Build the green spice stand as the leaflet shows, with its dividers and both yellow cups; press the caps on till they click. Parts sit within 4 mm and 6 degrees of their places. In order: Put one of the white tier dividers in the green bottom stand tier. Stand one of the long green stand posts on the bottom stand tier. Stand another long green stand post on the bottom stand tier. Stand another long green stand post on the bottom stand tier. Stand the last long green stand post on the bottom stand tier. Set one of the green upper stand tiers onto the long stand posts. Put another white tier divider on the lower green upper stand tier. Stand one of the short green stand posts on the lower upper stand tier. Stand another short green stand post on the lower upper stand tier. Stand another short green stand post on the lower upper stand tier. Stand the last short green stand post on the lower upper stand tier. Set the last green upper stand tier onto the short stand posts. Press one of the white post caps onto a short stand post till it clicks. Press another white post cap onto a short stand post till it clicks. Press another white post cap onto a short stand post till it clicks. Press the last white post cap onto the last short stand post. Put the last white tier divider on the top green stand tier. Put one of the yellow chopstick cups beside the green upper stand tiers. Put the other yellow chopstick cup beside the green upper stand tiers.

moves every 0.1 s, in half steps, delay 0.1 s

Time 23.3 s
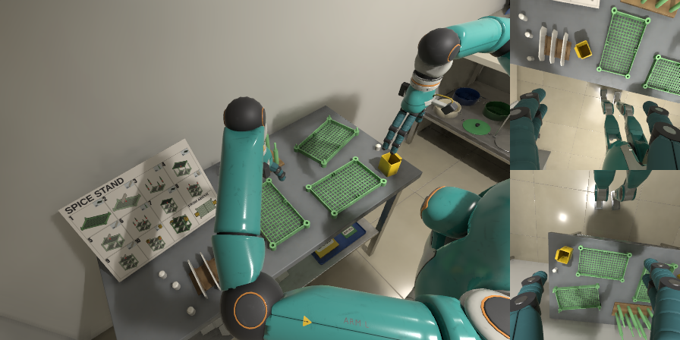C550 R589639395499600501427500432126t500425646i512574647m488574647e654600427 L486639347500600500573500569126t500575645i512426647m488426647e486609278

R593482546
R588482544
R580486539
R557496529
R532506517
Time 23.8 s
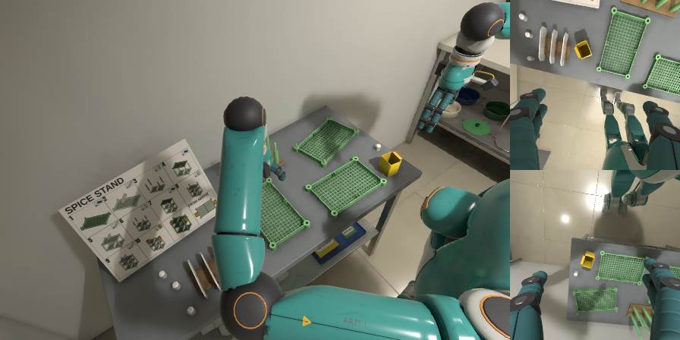C550 R611636405499600500427500432126t500425646i512574647m488574647e678598422 L486638347500600500573500569126t500575645i512426647m488426647e486609278

R513508509
hold
hold
hold
B503500498
B512499494
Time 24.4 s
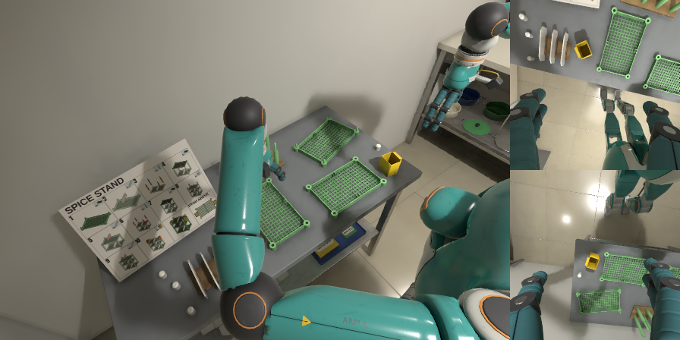C550 R613637406500600500427500432126t500425646i512574647m488574647e684598420 L486638347500600500573500569126t500575645i512426647m488426647e486609278

B526497487
B539495481
B549493476
B556492473
B560492470
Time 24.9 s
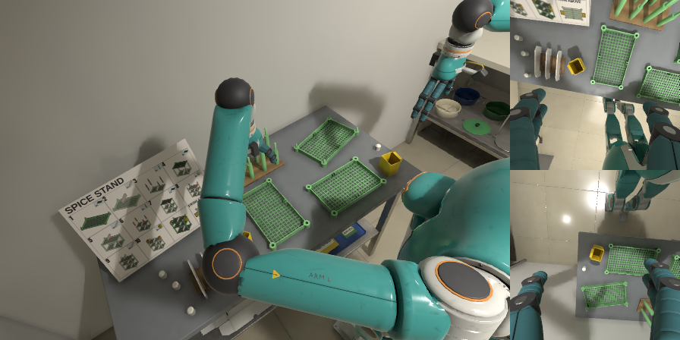C550 R609637422500600500423500437126t500425646i512574647m488574647e680598433 L478639371500600500577500564126t500575645i512426647m488426647e472609306

B560492469
B557492471
B551493475
B543494479
B532496484
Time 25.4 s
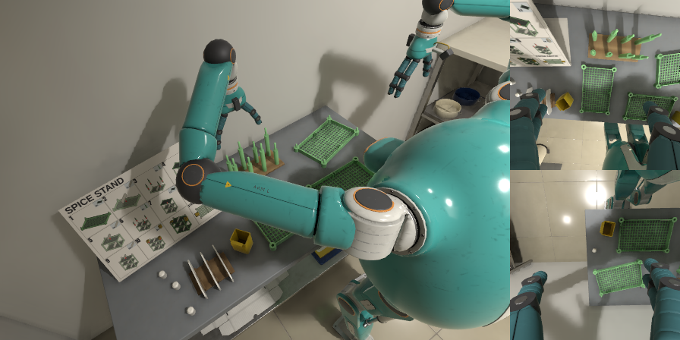C550 R604637448500600500416500445126t500425646i512574647m488574647e676598450 L468639412500600500583500555126t500575645i512426647m488426647e456609346

B519498490
hold
hold
hold
hold
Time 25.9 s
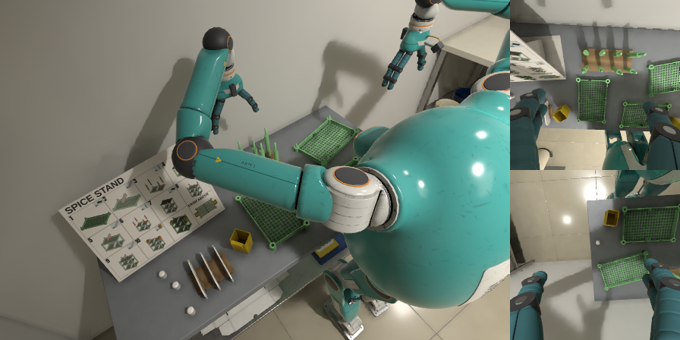C550 R604637453500600500415500447126t500425646i512574647m488574647e676598452 L467638420500600500585500553126t500575645i512426647m488426647e454608352

hold
hold
hold
hold
hold
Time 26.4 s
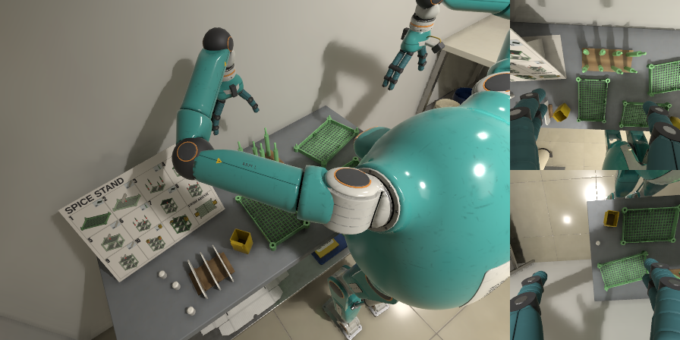C550 R604637453500600500415500447126t500425646i512574647m488574647e676598453 L467639420500600500585500553126t500575645i512426647m488426647e454609352

hold
L495502486t500494500i500506500m500506500e494490482
L489506469t500488500i500512500m500512500e490480459
L483518443t500488500i500512500m500512500e487474427
L477530422502500498500t500490500i500511500m500511500e486470399
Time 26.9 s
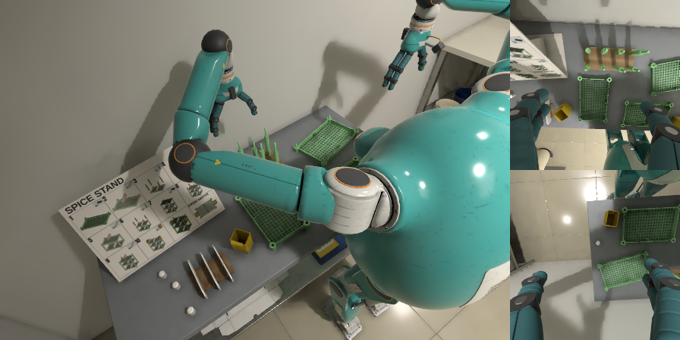C550 R604637453500600500415500447126t500425646i512574647m488574647e676597452 L465640416500600500585500553114t500566646i512435647m488435647e452605343

L471542410t500493500i500511500m500511500e490482388
L471546406502500496500t500495500i500511500m500511500
L471546408t500495500i500511500m500511500
L471550408502500496500t500494500i500511500m500511500
L473550410t500492500i500511500m500511500
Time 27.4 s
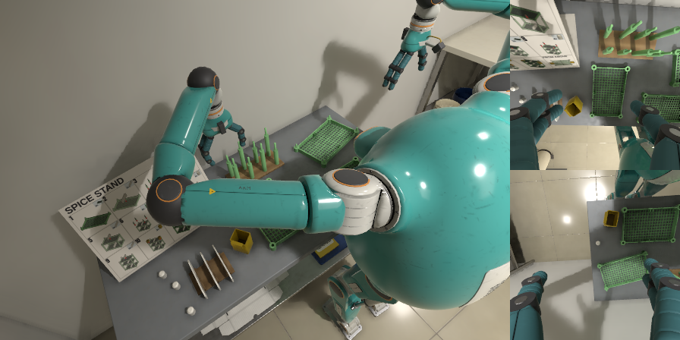C550 R604637453500600500415500447126t500425646i512574647m488574647e676598452 L457652391502600502585497553087t500556646i512451647m488451647e452602313

L473550410502500498500t500492500i500511500m500511500
L473552410502500496500t500491500i500512500m500512500
L475554410502498496500t500491500i500512500m500512500
L473554410502498496500t500491500i500512500m500512500
L473554410502500496500t500491500i500513500m500513500
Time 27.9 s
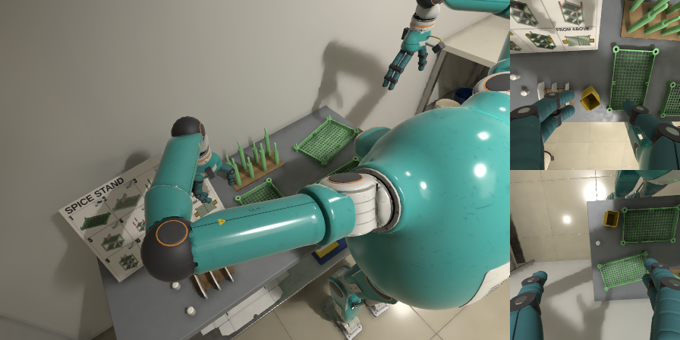C550 R604637453500600500415500447126t500425646i512574647m488574647e676598452 L450666366505600504584493553058t500543646i512468647m488468647e462594290

L472552412502500496500t500489500i500512500m500512500
L471550410502500498500t500488500i500506500m500506500
L469548408502500498500t500487499i500505499m500505499
L468548411502500498500t500487499
L466550411502500498500t500493498i500507498m500507498
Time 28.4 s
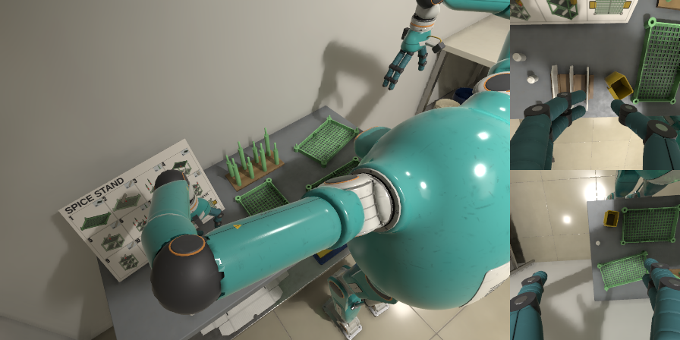C550 R604637453500600500415500447126t500425646i512574647m488574647e676598452 L442680341509599506584490553028t500526646i512481647m488481647e471586281

L466552413502498498500t500497500i500501500m500501500
L468556419502498498500t500495498i500503499m500503499
L474556432t500486495i500509497m500509497
L482548456t500499500i500500501m500500501
L490536479t500494499i500504499m500504499
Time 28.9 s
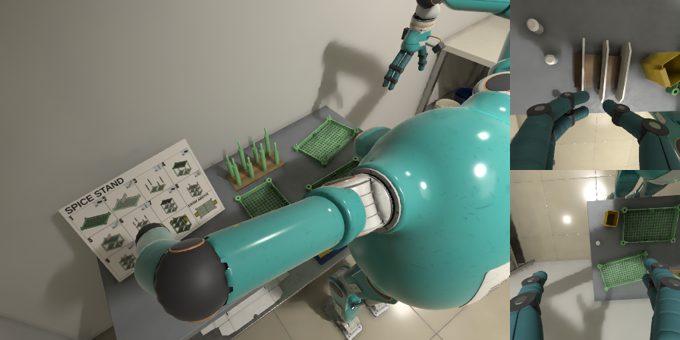C550 R604637453500600500415500447126t500425646i512574647m488574647e676598452 L434695320511599507583487554008t500513642i512488644m488488644e470588280

L497518494500500500500t500506503i500493502m500493502
hold
Lt500505502
hold
L500502500
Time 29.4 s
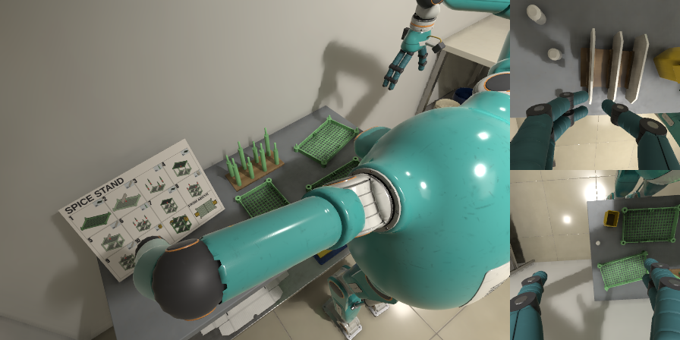C550 R604637453500600500415500447126t500425646i512574647m488574647e676598453 L433699318511599507583487554019t500519645i512482646m488482646e469589281

L500514498500502500500
L500530498
L500548496
L500558496t500496500i500504500m500504500
L500550498
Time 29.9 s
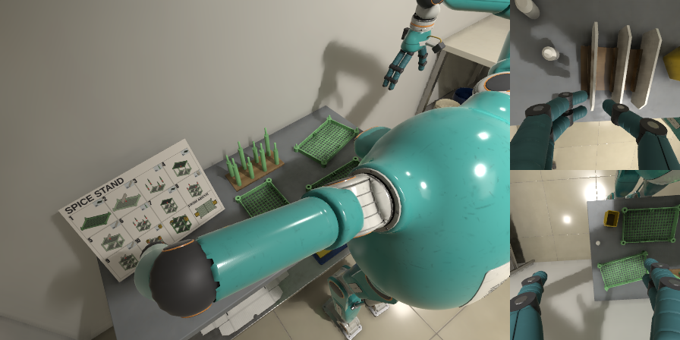C550 R604637453500600500415500447126t500425646i512574647m488574647e676598453 L433707318511599507584487553019t500519645i512482646m488482646e467592282

L500534500t500496500i500505500m500505500
L500518498t500496500i500505500m500505500
L500506500t500498500i500502500m500502500
Lt500493497i500505498m500505498
Lt500497500i500503500m500503500
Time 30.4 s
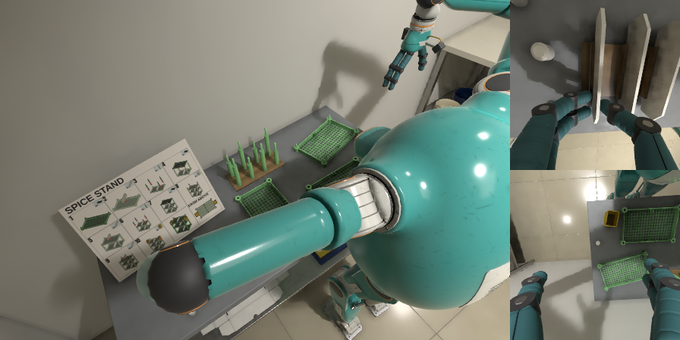C550 R604637453500600500415500447126t500425646i512574647m488574647e676598453 L433713318511599507584487553008t500513645i512488646m488488646e463597285

L500500500t500497501i500504501m500504501
Lt500503502i500503501m500503501
Li500505500m500505500
Lt500494497i500504498m500504498
Lt500480491i500511495m500512494
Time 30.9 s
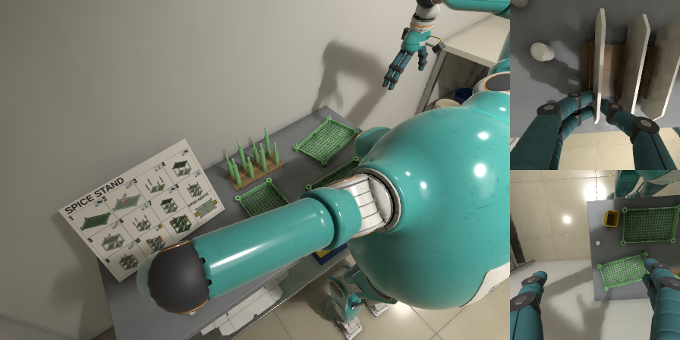C550 R604637453500600500415500447126t500425646i512574647m488574647e676598453 L433713318511599507584487553002t500512646i512493647m488493647e463596285

Lt500471483i500518490m500519489
Lt500471482i500522488m500522488
Lm500523487
L500498500
L500484500
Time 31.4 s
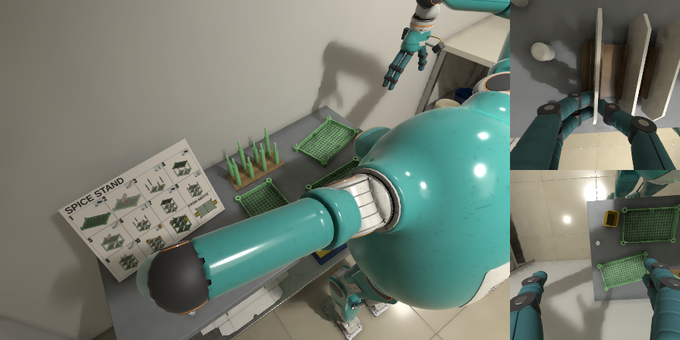C550 R604637453500600500415500447126t500425646i512574647m488574647e676598453 L433713317511599507584487553000t500508644i512493646m488493646e463596285

L500468502
L509446509498500500500
L520428518496498502500
L536428539496496504500
L552438561496496502500e525474486
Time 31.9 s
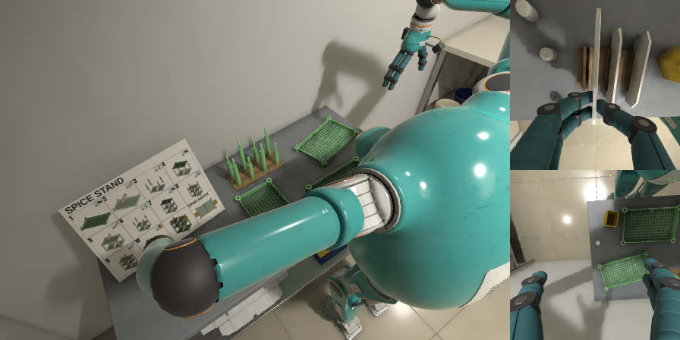C550 R604637453500600500415500447126t500425646i512574647m488574647e676598453 L437698322509599505583490554000t500507644i512493646m488493646e470587281

L561454575496496502500
L564466578496496502500
L566474580496496502500i500523487
L568480582498496502500
L568484584498494502500
